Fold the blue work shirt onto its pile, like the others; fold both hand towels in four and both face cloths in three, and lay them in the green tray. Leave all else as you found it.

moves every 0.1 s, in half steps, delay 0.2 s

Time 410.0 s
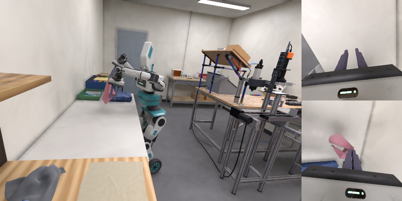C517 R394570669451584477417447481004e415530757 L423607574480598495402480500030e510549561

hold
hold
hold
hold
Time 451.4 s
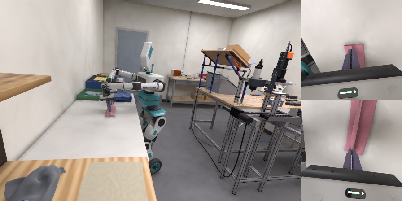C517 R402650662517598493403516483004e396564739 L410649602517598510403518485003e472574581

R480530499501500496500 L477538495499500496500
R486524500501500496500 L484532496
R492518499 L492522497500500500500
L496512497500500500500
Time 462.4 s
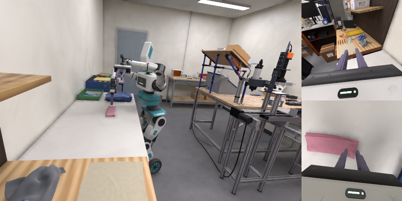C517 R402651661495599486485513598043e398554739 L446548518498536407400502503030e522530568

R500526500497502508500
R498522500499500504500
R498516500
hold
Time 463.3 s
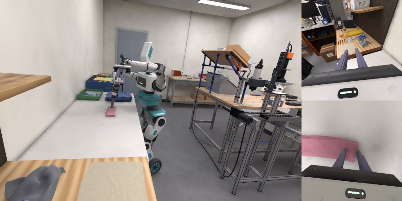C517 R402658661486598484487514598043e397556736 L446548518498536407400502503030e522530568

R498506500
R498506498
hold
R500504500
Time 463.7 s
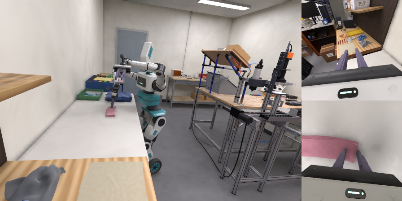C517 R402659661486598484487514598043e397557735 L446548518498536407400502503030e522530568

R500504500
R500504500
R500504500
R500506500
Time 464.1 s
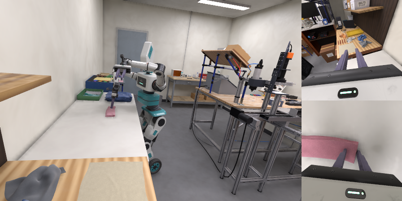C517 R402660661486598484487514598043e397557735 L446548518498536407400502503030e522530568

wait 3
R500504500500500500490
R500504500500500500490
R500506500502500500490 L500500500
hold
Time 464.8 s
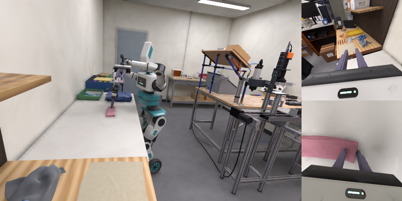C517 R402660661486598484487514598042e397557736 L446548518498536407400502503030e522530568

R500506502502502500490
R500506502502502500490
R499508504502500500490
R499508504502500500490
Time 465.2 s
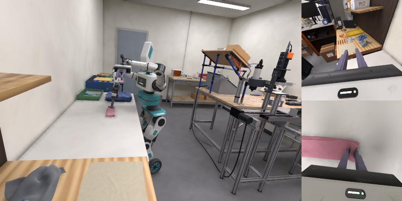C517 R402660660485598484488514598024e397557735 L446548518498536407400501503030e522530568

R499508506502500498492
R499508506502500498492
R499508504502500500494
R499508504502500500494
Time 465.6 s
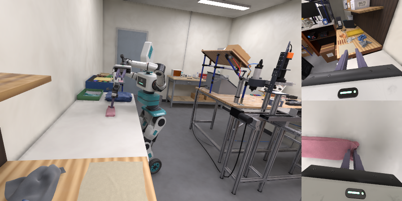C517 R402659660486598483487515598013e397557735 L446548518498536407400501503030e522530568

R499508504502500500494
hold
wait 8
R501492504
R502476500504500499500
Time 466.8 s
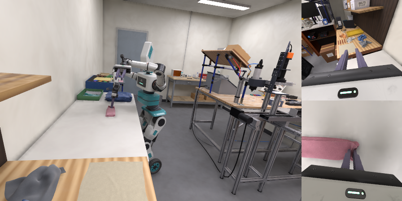C517 R402659660485597483487515598011e397557735 L446548518498536407400501503030e522530568

R503460494
R501448490
R504446488502500498500
R502446486
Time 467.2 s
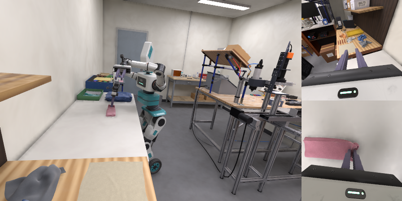C517 R402653660486598485488513598010e398553736 L446548518498536407400502503030e522530568

R502446486502500500500e511470492
R500448484e512470490
R501448480502500502500
R501450480
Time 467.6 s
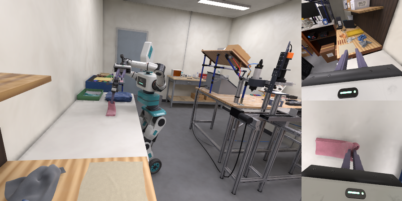C517 R403641657486598486488512598010e400547735 L446548518498536407400502503030e522530568

R501450478
R501452476
R501462480502500500500
R500474486
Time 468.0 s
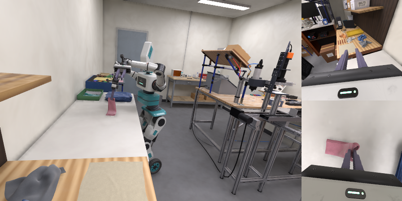C517 R403629652485598487488511599010e403543732 L446548518498536407400502503030e522530568

R501488492
hold
hold
hold
